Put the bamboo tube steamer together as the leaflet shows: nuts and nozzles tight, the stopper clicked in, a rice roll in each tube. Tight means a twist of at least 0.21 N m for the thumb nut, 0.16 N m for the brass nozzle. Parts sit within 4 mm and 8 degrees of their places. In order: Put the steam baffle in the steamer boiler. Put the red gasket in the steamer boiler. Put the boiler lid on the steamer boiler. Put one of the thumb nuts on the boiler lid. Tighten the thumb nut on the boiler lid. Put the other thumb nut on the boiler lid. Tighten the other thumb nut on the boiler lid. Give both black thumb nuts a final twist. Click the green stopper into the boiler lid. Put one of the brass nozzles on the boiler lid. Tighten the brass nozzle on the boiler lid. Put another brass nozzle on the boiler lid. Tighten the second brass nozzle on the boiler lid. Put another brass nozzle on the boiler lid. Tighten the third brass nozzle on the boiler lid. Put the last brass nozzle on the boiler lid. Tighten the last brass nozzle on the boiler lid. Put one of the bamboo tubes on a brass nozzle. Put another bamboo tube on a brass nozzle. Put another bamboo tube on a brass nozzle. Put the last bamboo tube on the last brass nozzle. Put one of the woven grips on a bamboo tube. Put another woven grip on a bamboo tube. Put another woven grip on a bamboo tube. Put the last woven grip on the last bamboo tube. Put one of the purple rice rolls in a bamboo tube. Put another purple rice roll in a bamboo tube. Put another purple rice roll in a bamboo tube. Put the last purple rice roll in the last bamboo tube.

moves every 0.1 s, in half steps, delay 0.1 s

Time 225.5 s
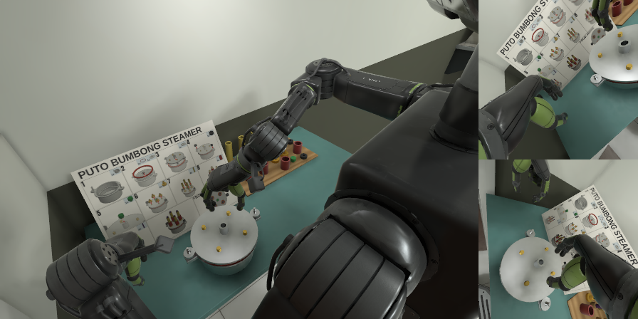C538 R484620355499600500401499513057t515511625i524583626m506583625r490540566l479539560e554562414 L438626316500600500536500407036t515479624i524428625m507428625r490460566l479461560e484631262

R506486510
hold
hold
hold
Rt500497500i499503500m500496499
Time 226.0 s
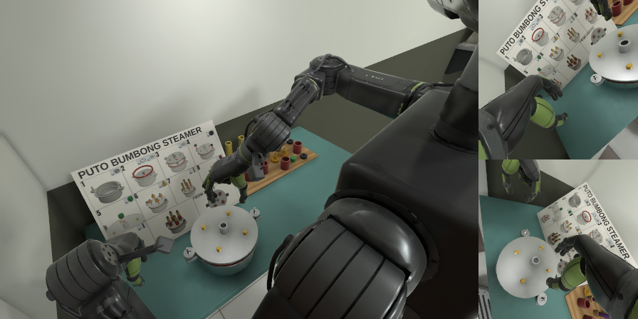C538 R485617357499600499401500517059t515510625i524584626m506584625r490540566l479539560e556561415 L438626316501600500536500407036t515479624i524428625m507428625r490460566l479461560e484632262

Rt500491501i496510501m499483491
Rt500484500i494513501m499463471
Rt501482498i494517498m500467459
Rt501487497i495511497m501479461
hold
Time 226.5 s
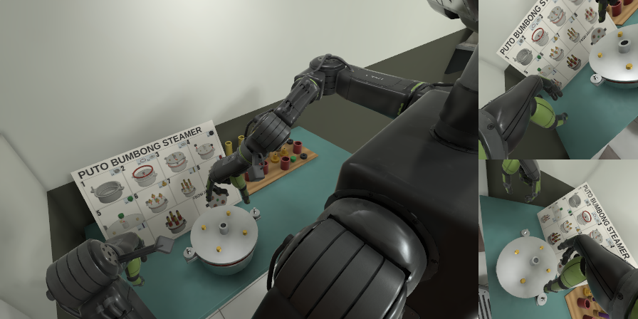C538 R485617357499600499401500517065t515495625i518599626m505550598r490540566l479539560e556561415 L438626316501600500536500407036t515479624i524428625m507428625r490460566l479461560e484632262

Rt500497499m500498491
Rm500500497
hold
Rm500500499
hold
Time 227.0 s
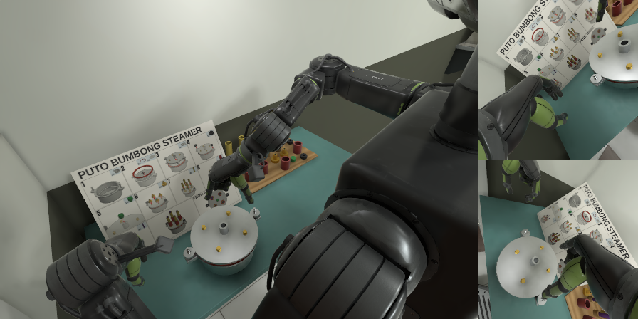C538 R485617357499600499401500516071t515488623i516603625m506544574r490540566l479539560e556561415 L438626316501600500536500407036t515479624i524428625m507428625r490460566l479461560e484632262

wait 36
R513498511500508500500t500501501
R521500523500514500500t500502501i499500500
R532500535500520500500
R540500544500526500500t500504501i500498500e531496521
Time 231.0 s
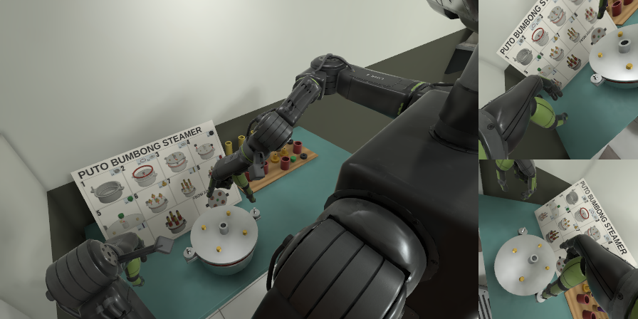C538 R487617359500600499402500522071t515488623i515603625m506544574r490540566l479539560e557561416 L438626316501600500536500407036t515479624i524428625m507428625r490460566l479461560e484632262

R546500552500532500500t500505502i500494502r500500499l500500499
R549500558500534500500t500503501i500497501l501500500
R549502560500534500500t500502500
R549502560500534498500t500503500i500498500e543494520
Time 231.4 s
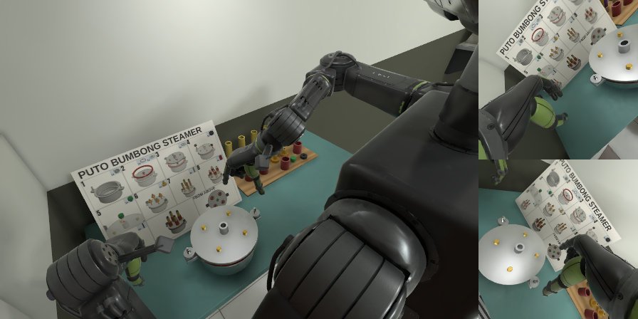C538 R496617370499600499410499543064t515493624i515599626m506544574r490540566l479539559e565561421 L438626316501600500536500407036t515479624i524428625m507428625r490460566l479461560e484632262

R549502560500536498500t500505501i500496501 Le498500500
R547502560500536500500t500503500i500499500
R545502558500534500500t500503500i500498500
R547506558500534498500t500510501i500491501m500500497r500500498l500500498
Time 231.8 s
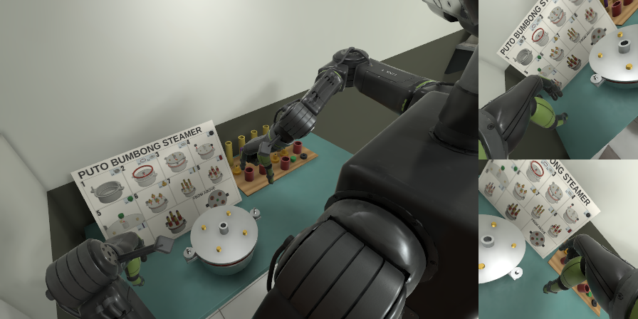C538 R506618383499600499424500565058t515497625i515597626m506544574r490540566l479539560e575560426 L438625316500600500536500407036t515479624i524428625m507428625r490460566l479461560e484632262

R549500558502536498500t500502499i500498499m501500500r500500501l499500500
R549498558502534500500t500501499i500500499m500500501r500500501
R549500558500534500500t500499499i500502499l500500501
R549502558500536500500t500502500i500498500
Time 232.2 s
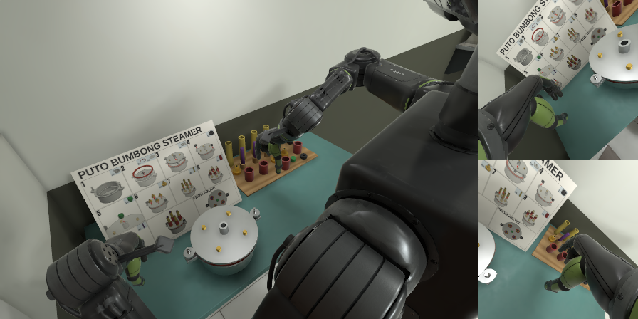C538 R516619396499600499443500582051t515502625i515592626m506544574r490540566l478539559e585562429 L438626316501600500536500407036t515479624i524428625m507428625r490460566l479461560e484632262

R549502558500536500500t500512501i501488501m500500498r500500498l501501498e548498508
R549504560500534498500t500504500i500496500m501500500r501500500l501500500
R547504558502534498500i500498499m500500501l500500501
R545506556502534500500t500501499i500499499m500500501r500500501l500500501
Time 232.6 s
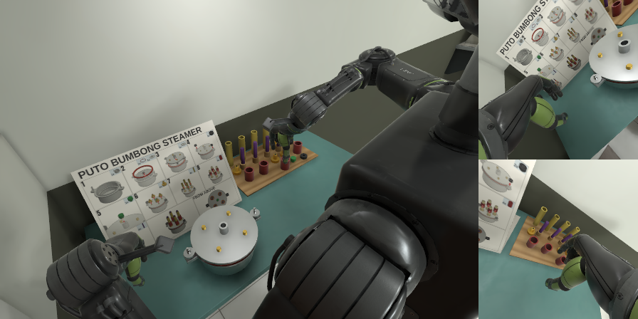C538 R526620409499600499466501594041t515509625i515585626m506544573r490540565l479539558e596562431 L438626316501600500536500407036t515479624i524428625m507428625r490460566l479461560e484632262

R543510556500536500500t500512499i500489499m500500497r500500498l500500498
R545512556500536500500t500502500i500497500m500500499r499500500l500500499
R547520558500534500500t500510499i500489499m500500498r500500498l500500499e538504498
R549528560500534500500t500498500i500501500m500500502r500500501l500500501
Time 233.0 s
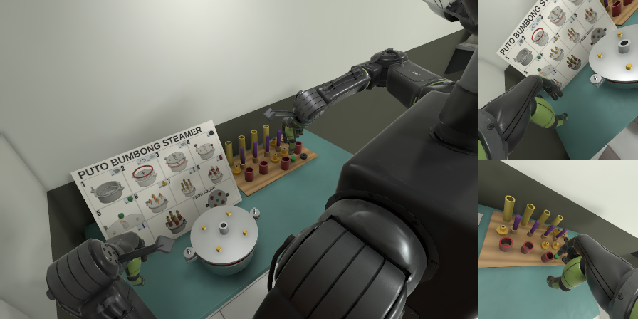C538 R535622421499600499492500600032t515514624i515580625m506544572r490540565l479539558e605565431 L438626316501600500536500407036t515479624i524428625m507428625r490460566l479461560e484632262

R549538562500536500500r500500501l500500501
R551548562502536498500t500499501i500502501
R549552560502534498500
R545552558502534500500t500501500i500499500
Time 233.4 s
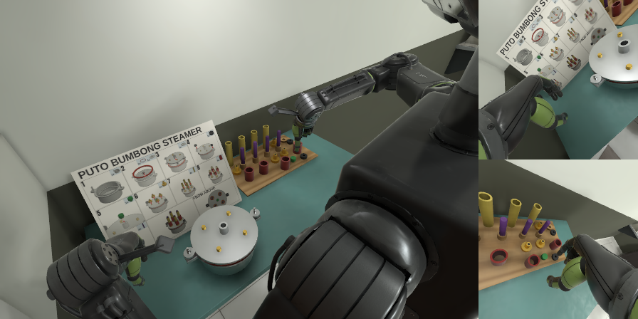C538 R546630434499600500519500598033t515513624i515580625m506544574r490540566l479539559e614568430 L438626316500600500536500407036t515479624i524428625m507428625r490460566l479461560e483632262

R543550554500532500500t500506499i500494499m500500499e516516495
R540544550500528500500t500501500i500499500m499500500
R534534540502522500500t500506500i500495500m500500499
R523526527502516500500t499500500i500501500m500500501
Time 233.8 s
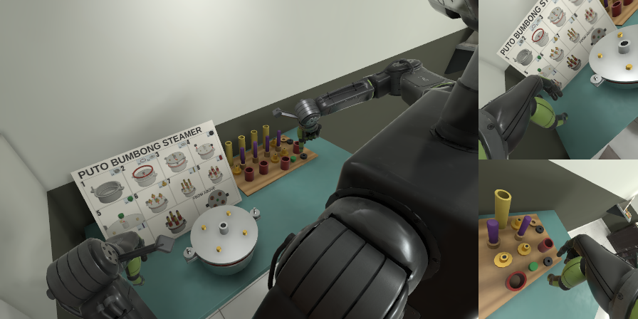C538 R555641447500600500541500591027t516518624i515576625m506544574r490540566l479539559e618571429 L438625316500600500536500407036t515479624i524428625m507428625r490460566l479461560e484631261

R511510512
R504502502
R502498498500500500500t500499500
hold
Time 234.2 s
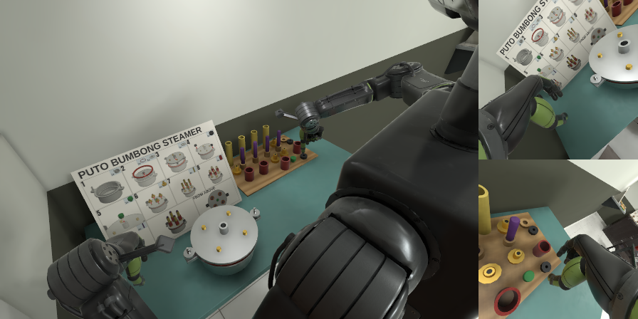C538 R558645450500600500548500588027t515518624i515576625m506544575r490540566l479539559e619573428 L438626316500600500536500407036t515479624i524428625m507428625r490460566l479461560e484631261

Rt500501500i500499500
R500502500t501500500
R500506500t501500500
R500510500t501500500i500501500
R500510502t499500500i500499500
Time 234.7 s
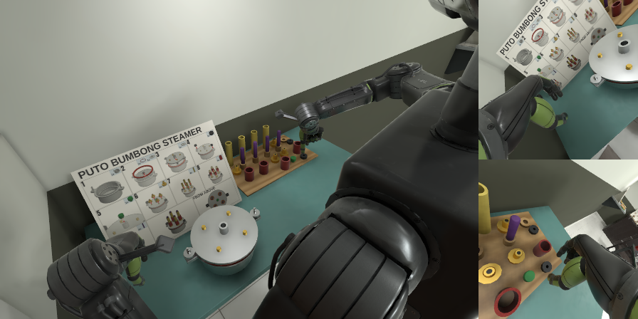C538 R558646451500600500548500588027t516518624i515576625m506544575r490540566l479539559e618574429 L438626316500600500536500407036t515479624i524428625m507428625r490460566l479461560e484631261

R500510502
R500510500i500499500
R500510498
R500508500
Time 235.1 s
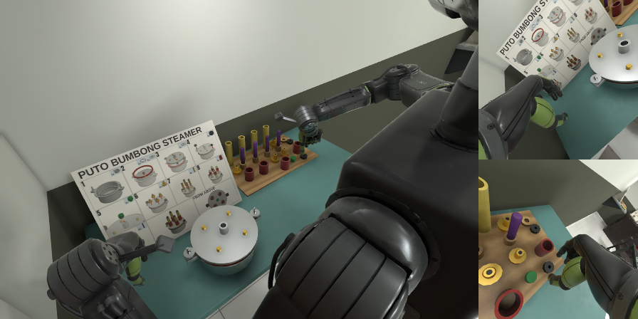C538 R557649451500600500548500588027t515518624i515575625m506544575r490540566l479539559e618575428 L438626316500600500536500407036t515479624i524428625m507428625r490460566l479461560e484631261

R502508500t501503500i500498500m500500499
R502508500t501507499i500494499m500500497r500500498l500500498
R502510500t501502500i500498500m500500499r500501500l501500500
R502510500t500498500i500502500m500500501r500500501l500500501e494498502
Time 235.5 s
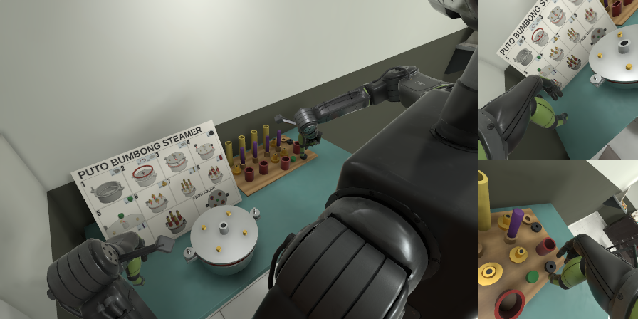C538 R557651451500600500548500588021t515522624i515572625m506544573r490540565l479539558e617576428 L438626316500600500536500407036t515479624i524428625m507428625r490460566l479461560e484631261

R502510500i500503501r500500501
R500508500
R500508498
R500510498
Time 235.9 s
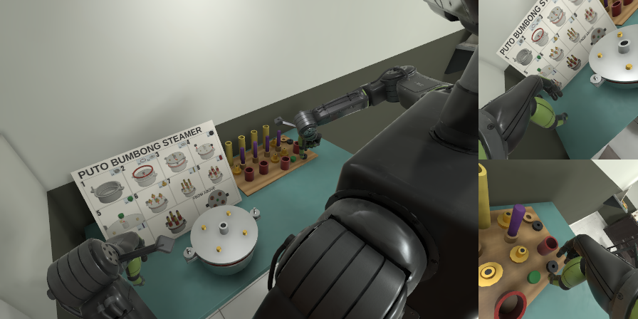C538 R557654452500600500548500588025t515519624i515575626m506544574r490540566l479539560e616576429 L438626316501600500536500407036t515479624i524428625m507428625r490460566l479461560e484632262

R502510498
R502510500
R502508500
R502504498
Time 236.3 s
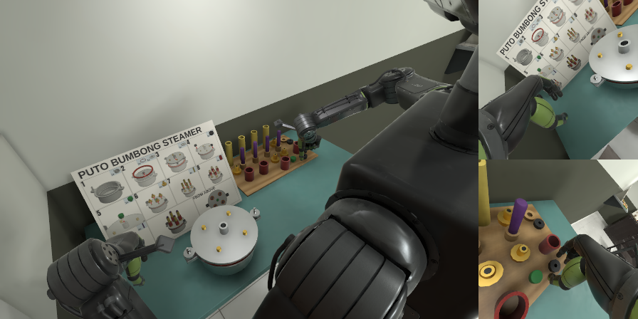C538 R557656452500600500548500588026t515519624i515575626m506544574r490540566l479539560e616577429 L438626316500600500536500407036t515479624i524428625m507428625r490460566l479461560e484632262

hold
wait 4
R500498498
R498498498
hold
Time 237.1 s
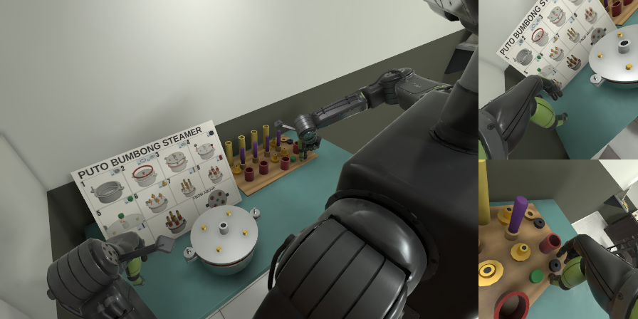C538 R557657451500600500548500588026t515519624i515575626m506544574r490540566l479539560e615578428 L438626316500600500536500407036t515479624i524428625m507428625r490460566l479461560e484632262

hold
hold
R502500498t500502500i500498500
R504500498t500507500i500493499m500500499r500500499l500500499
Rt500505500i500494500m499500500r500500501l501500500
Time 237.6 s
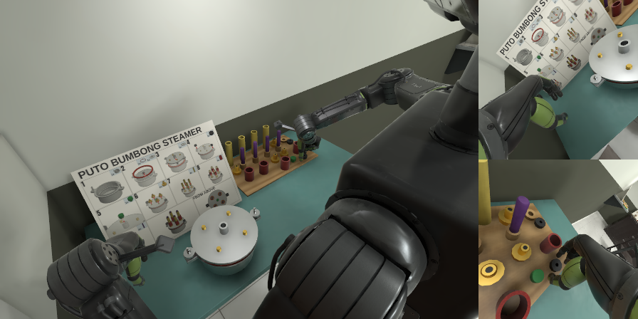C538 R557657451500600500548500588024t515520624i515574626m506544574r490540566l479539560e615578429 L438626316500600500536500407036t515479624i524428625m507428625r490460566l479461560e484632262

Rt500504500i500495500m500500501r500500501
Rt500503500i500496500m500500501
Rt500503500i500495500
Rt500504500i500495500
Rt500503499i500496499m500500499r500500499
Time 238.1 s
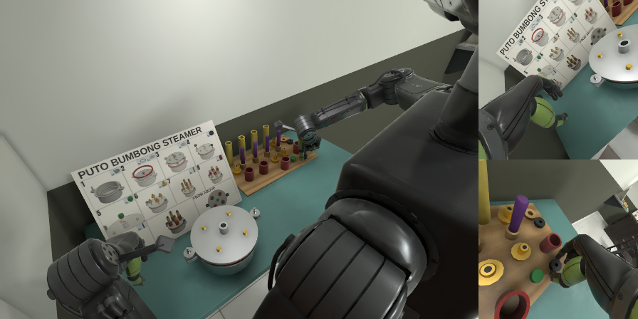C538 R557657451500600500548500588015t515525624i516567626m506543575r490540567l479539560e615578428 L438626316500600500536500407036t515479624i524428625m507428625r490460566l479461560e484632262

Rt501508498i501492497m500500497r500500497l500500498
Rt501513497i502487496l500500497
Rt501514496m500500497r500500497
Rt501514497i501487497m500500497r500500497l501500497
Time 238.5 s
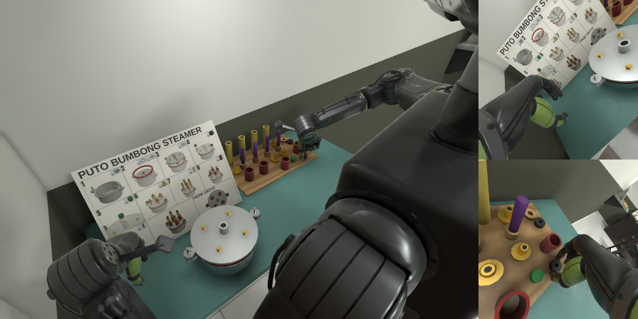C538 R557657451500600500548500588014t515526624i516565625m506544572r490540564l479539558e615578428 L438626316500600500536500407036t515479624i524428625m507428625r490460566l479461560e484632262

Rm500500497r500500497
Ri501486496m500500497r500500497l500500498
Rt500509498i501491497m500500497r500500497l500500498
Rt500505499i501495499m500500497l500500498
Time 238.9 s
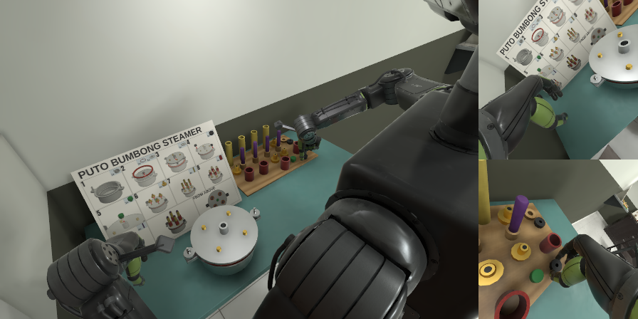C538 R557657451500600500548500588013t515526624i515565625m506544568r490540561l479539555e615578428 L438626316500600500536500407036t515479624i524428625m507428625r490460566l479461560e484632262

Rm500500497r500501498l500501498
R500492500m500501498
R500484500
R502474500r499502499l500501500
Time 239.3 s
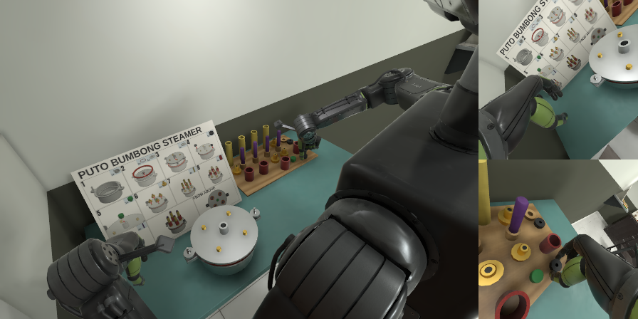C538 R557656451500600500548500588015t515526624i515566626m506544565r490541558l479540553e615578429 L438626316500600500536500407036t515479624i524428625m507428625r490460566l479461560e484632262

R502468498
R502458498
R502448500
R502438498
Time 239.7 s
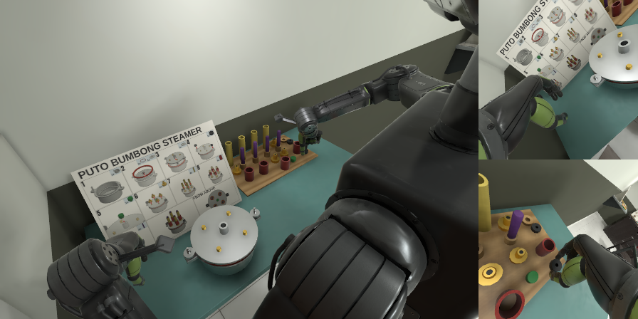C538 R557649451500600500548500588015t515526624i515566626m506545565r490542558l478541553e617575429 L438626316500600500536500407036t515479624i524428625m507428625r490460566l479461560e484632262

R496430492e506472502
R485436477500492500500
R474448459500482500500
R463466440500472500500
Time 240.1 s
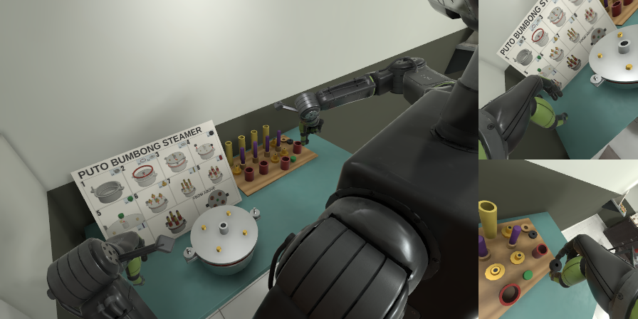C538 R555635448499600500544500590015t515526624i515566626m506545565r490542558l478541553e619570429 L438626316500600500536500407036t515479624i524428625m507428625r490460566l479461560e484632261

R457476428500466500500e470490505
R452482422500464500500
R452482420500464500500
R450484420500462502500
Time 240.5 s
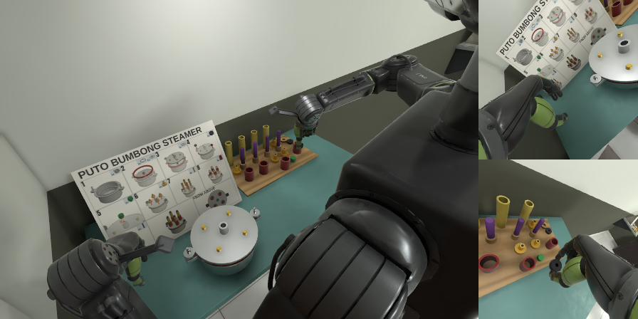C538 R545631433499600501520500598015t515526624i515566626m506545565r490542558l478541553e613568430 L438626316501600500536500407036t515479624i524428625m507428625r490460566l479461560e484632262

R450484420500462500500e448494504
R450486420500464500500
R450486420500464500500t501506499i501493498
R450488420498464500500t501508499i501491498e436496497
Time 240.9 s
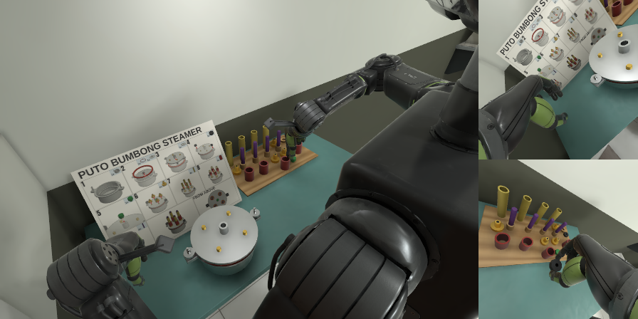C538 R534628416499600501493499600015t515526624i515566626m506545565r490542558l478541553e602567431 L438626316500600500536500407036t515479624i524428625m507428625r490460566l479461560e484632262

R448486420498462502500m500500499l500500499
R452484422500462502500t501509498r500500499
R454484424500464500500
R458490426500466500500e435490485
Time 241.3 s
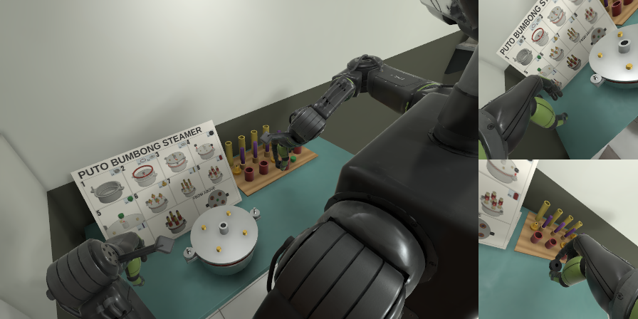C538 R523625399499600501465499594014t515526624i515566626m506545564r490542557l478541552e588567429 L438626316500600500536500407036t515479624i524428625m507428625r490460566l479461560e483632262

R461494430500468500500m500500499r500501499l500501499 Le504496500
R461496432500470500500
R461496434498472502500
R463500434498472502500
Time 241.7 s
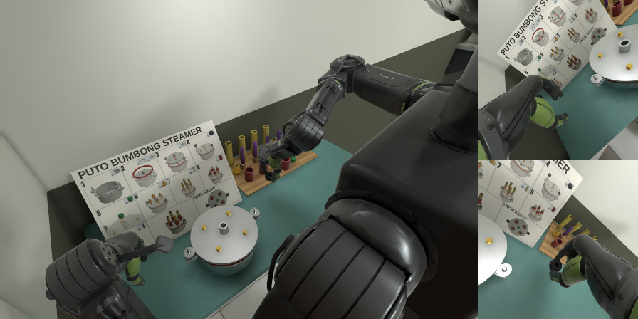C538 R514624384499600500444499583014t515526624i515566626m506545563r490543556l478542551e573565425 L438626316501600500536500407036t515479624i524428625m507428625r490460566l479461560e484632262

R465498434500470500500
R465500436500468500500
R469504441500468502500
R478508455498480502500
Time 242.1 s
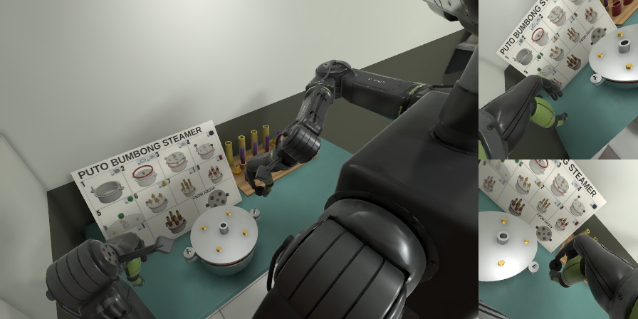C538 R505624370499600500427499568014t515526624i515566626m506545563r490543556l478542551e562566420 L438626316501600500536500407036t515479624i524428625m507428625r490460566l479461560e484632262

R489510473
R495514486500498500500
R500518494
R502516498e496504496
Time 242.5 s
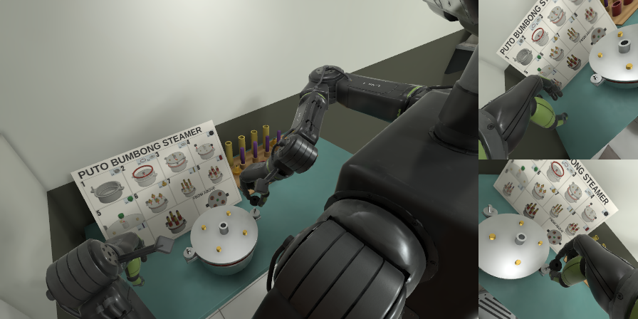C538 R502627364499600500423499563014t515526624i515566626m506545563r490543556l478542551e557569416 L438626316501600500536500407036t515479624i524428625m507428625r490460566l479461560e484632262

R502510500
hold
hold
hold
